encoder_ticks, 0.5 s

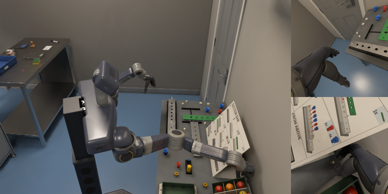R joints -4 78 78 46 -43 -66 -65, 698 -354 926, 3 -10 -99, 96 27 0, 26, tips 15 27 124, 24 67 125, 6 67 125, -10 40 66, -22 39 59. L joints 85 76 -60 109 56 -98 44, 426 450 1072, 0 -1 -100, -82 -57 0, 96, tips 15 12 123, 21 -106 124, 4 -106 125, -13 -107 122, -28 -104 102. Torso joints 578. Base. Camera -26 -991 2023, 23 79 -56, 96 -29 -2
1999,2930,2935,2577,1562,1294,1309,26,15,27,124,24,67,125,6,67,125,-10,40,66,-22,39,59,3012,2914,1370,3288,2688,937,2543,96,15,12,123,21,-106,124,4,-106,125,-13,-107,122,-28,-104,102,578,0,0,2048

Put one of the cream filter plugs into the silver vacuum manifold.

1986,2896,2919,2571,1576,1350,1272,26,15,26,124,23,67,126,6,67,125,-10,40,66,-21,39,59,3012,2914,1370,3289,2688,937,2543,96,15,12,123,21,-106,124,4,-106,125,-13,-107,122,-28,-104,102,578,0,0,2048
